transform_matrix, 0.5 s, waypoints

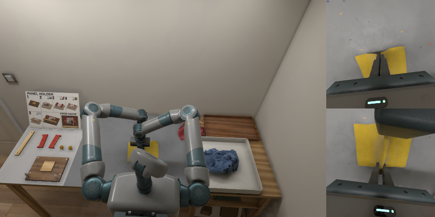R 484 90 60, 0 0 -100, 1 -100 0, 12. L 614 91 59, 0 0 -100, 1 -100 0, 3. Base. Camera -355 -85 1349, 71 2 -70, 5 -100 2
right matrix: 1.000 0.005 0.001 0.484 0.005 -1.000 -0.002 0.090 0.001 0.002 -1.000 0.060; gripper: 0.012
left matrix: 1.000 0.009 0.005 0.614 0.009 -1.000 0.001 0.091 0.005 -0.001 -1.000 0.059; gripper: 0.003
base: 0.000 0.000 0.000

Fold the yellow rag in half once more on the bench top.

right matrix: 1.000 0.002 0.003 0.483 0.002 -1.000 0.006 0.098 0.003 -0.006 -1.000 0.107; gripper: 0.007
left matrix: 1.000 0.002 -0.001 0.613 0.002 -1.000 0.011 0.099 -0.001 -0.011 -1.000 0.107; gripper: 0.000
